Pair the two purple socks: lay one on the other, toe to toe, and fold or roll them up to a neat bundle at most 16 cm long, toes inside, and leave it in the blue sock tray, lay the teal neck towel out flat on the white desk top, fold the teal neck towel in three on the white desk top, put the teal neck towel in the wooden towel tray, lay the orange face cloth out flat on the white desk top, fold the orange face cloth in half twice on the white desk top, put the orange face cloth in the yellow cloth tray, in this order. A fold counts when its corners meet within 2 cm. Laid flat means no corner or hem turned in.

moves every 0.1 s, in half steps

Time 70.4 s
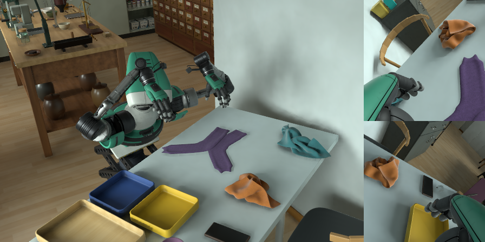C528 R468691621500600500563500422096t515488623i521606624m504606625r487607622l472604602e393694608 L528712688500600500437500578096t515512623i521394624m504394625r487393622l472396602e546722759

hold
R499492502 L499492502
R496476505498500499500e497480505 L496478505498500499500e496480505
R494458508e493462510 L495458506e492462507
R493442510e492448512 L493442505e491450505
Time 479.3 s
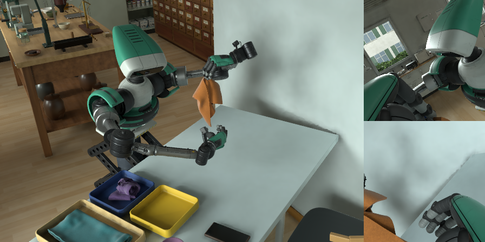C528 R522723639477507597597500523038t515520624i521573625m504574625r487574622l473576610e428704586 L518669670444583503580553527000t517461625i523450625m504450624r488453622l472451610e538689734

hold
hold
hold
hold
hold
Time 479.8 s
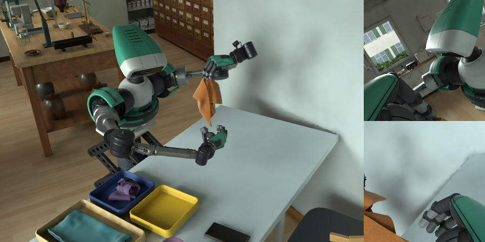C528 R522723640477507597597500523038t515520624i521573625m504574625r487574622l473576610e428704586 L518669670444583503580553527000t517461625i523450625m504450624r488453622l472451610e538689734

hold
hold
hold
hold
hold
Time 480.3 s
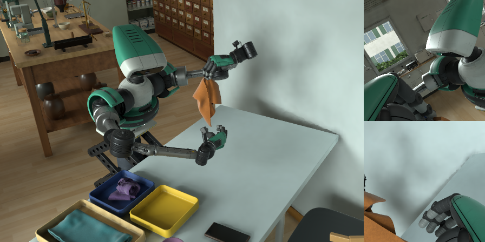C528 R522723639477507597597500523038t515520624i521573625m504574625r487574622l473576610e428704586 L518669670444583503580553527000t517461625i523450625m504450624r488453622l472451610e538689734

hold
hold
hold
hold
hold
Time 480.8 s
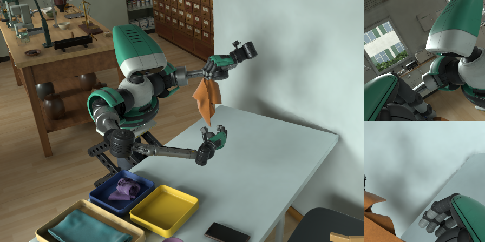C528 R522723639477507597597500523038t515520624i521573625m504574625r487574622l473576610e428704586 L518669670444583503580553527000t517461625i523450625m504450624r488453622l472451610e538689734

hold
hold
hold
hold
hold
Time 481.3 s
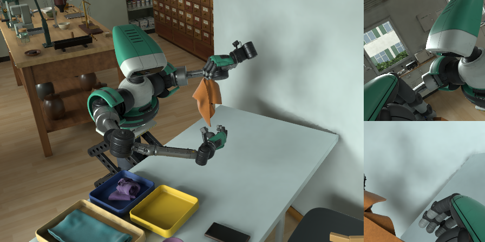C528 R522723640477507597597500523038t515520624i521573625m504574625r487574622l473576610e428704586 L518669670444583503580553527000t517461625i523450625m504450624r488453622l472451610e538689734

hold
hold
hold
hold
hold
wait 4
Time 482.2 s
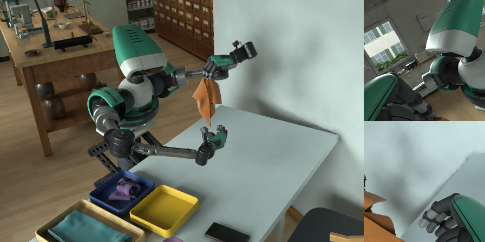C528 R522723640477507597597500523038t515520624i521573625m504574625r487574622l473576610e428704586 L518669670444583503580553527000t517461625i523450625m504450624r488453622l472451610e538689734

hold
hold
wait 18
R497498510500498500500r500499500l500499500
R497498521t500505500i500498500m500499500r500498500l500498500
R498498528t500502500i500499500l500499500
